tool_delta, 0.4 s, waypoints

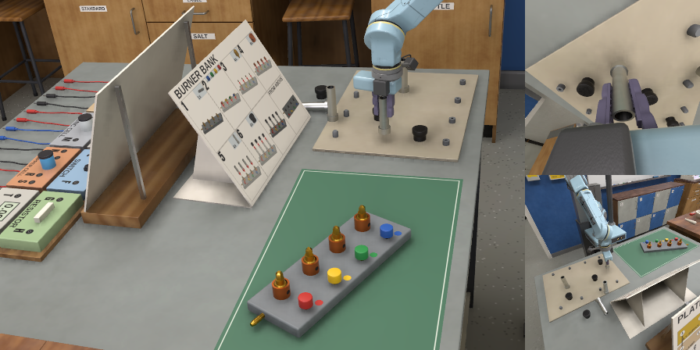R 207 774 1507, 0 100 0, -84 0 54, 21. Base. Camera 860, -6 52 85, 99 11 0

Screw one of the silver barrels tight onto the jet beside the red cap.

R524499442500500494491
